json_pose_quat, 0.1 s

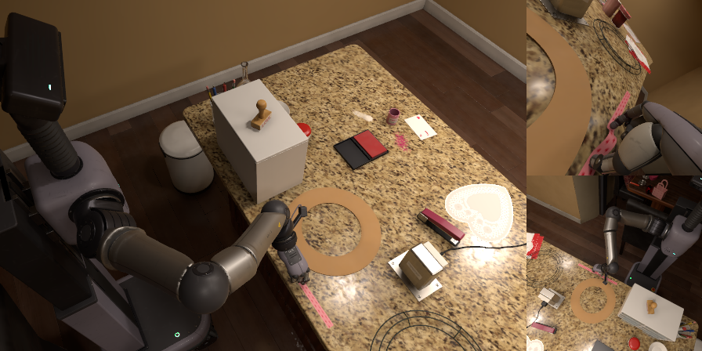R 441 -366 12, 0 0 -100, 2 -100 0, 29, tips 13 10 105, 13 66 106, 5 36 60, -8 34 53. Camera 166 -666 1026, 29 50 -82, 87 -49 0
{"arm": {"position": [0.441, -0.366, 0.012], "rotation": [0.002, 1.000, 0.008, 0.001], "gripper": 0.029, "thumb": [0.013, 0.010, 0.105], "index": [0.013, 0.066, 0.106], "middle": [0.005, 0.036, 0.060], "ring": [-0.008, 0.034, 0.053]}}

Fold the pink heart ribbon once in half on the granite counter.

{"arm": {"position": [0.440, -0.367, 0.008], "rotation": [0.000, 1.000, 0.008, -0.002], "gripper": 0.018, "thumb": [0.013, 0.017, 0.104], "index": [0.014, 0.058, 0.104], "middle": [0.005, 0.036, 0.057], "ring": [-0.008, 0.034, 0.052]}}
